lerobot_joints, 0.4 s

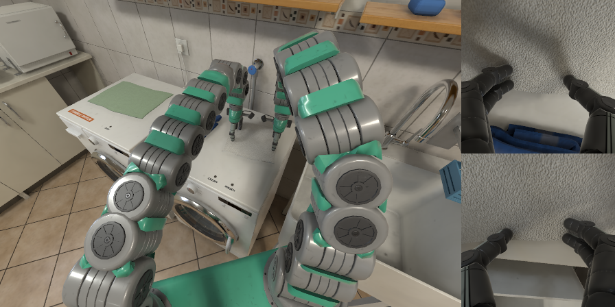R joints 30 10 -15 23 31 19 0, 579 -371 18, 0 0 -100, 85 -52 0, 68, tips 0 -44 145, 12 41 146, -12 41 146. L joints -25 23 -6 5 4 30 4, 683 -204 19, 0 0 -100, -85 52 0, 68, tips 0 43 146, 12 -41 146, -12 -41 146. Camera 26 -18 639, 64 -16 -75, -24 -97 0
{"right_j1.pos": 29.5, "right_j2.pos": 10.1, "right_j3.pos": -14.8, "right_j4.pos": 23.3, "right_j5.pos": 30.7, "right_j6.pos": 18.8, "right_j7.pos": 0.0, "right_grip.pos": 54, "right_thumb_x.pos": 0.0, "right_thumb_y.pos": -43.5, "right_thumb_z.pos": 145.4, "right_index_x.pos": 11.5, "right_index_y.pos": 41.5, "right_index_z.pos": 145.9, "right_middle_x.pos": -11.5, "right_middle_y.pos": 41.3, "right_middle_z.pos": 146.1, "left_j1.pos": -25.2, "left_j2.pos": 22.6, "left_j3.pos": -5.5, "left_j4.pos": 5.2, "left_j5.pos": 4.2, "left_j6.pos": 30.4, "left_j7.pos": 4.0, "left_grip.pos": 54, "left_thumb_x.pos": 0.0, "left_thumb_y.pos": 43.2, "left_thumb_z.pos": 145.7, "left_index_x.pos": 11.5, "left_index_y.pos": -41.4, "left_index_z.pos": 146.4, "left_middle_x.pos": -11.5, "left_middle_y.pos": -41.4, "left_middle_z.pos": 146.3}

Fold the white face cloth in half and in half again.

{"right_j1.pos": 29.6, "right_j2.pos": 10.3, "right_j3.pos": -14.9, "right_j4.pos": 23.3, "right_j5.pos": 30.7, "right_j6.pos": 18.9, "right_j7.pos": 0.1, "right_grip.pos": 45, "right_thumb_x.pos": 0.0, "right_thumb_y.pos": -37.3, "right_thumb_z.pos": 145.4, "right_index_x.pos": 11.5, "right_index_y.pos": 35.6, "right_index_z.pos": 146.4, "right_middle_x.pos": -11.5, "right_middle_y.pos": 35.3, "right_middle_z.pos": 146.7, "left_j1.pos": -25.2, "left_j2.pos": 22.6, "left_j3.pos": -5.6, "left_j4.pos": 5.2, "left_j5.pos": 4.2, "left_j6.pos": 30.3, "left_j7.pos": 4.0, "left_grip.pos": 44, "left_thumb_x.pos": 0.0, "left_thumb_y.pos": 36.7, "left_thumb_z.pos": 145.2, "left_index_x.pos": 11.5, "left_index_y.pos": -35.4, "left_index_z.pos": 146.3, "left_middle_x.pos": -11.5, "left_middle_y.pos": -35.5, "left_middle_z.pos": 146.1}
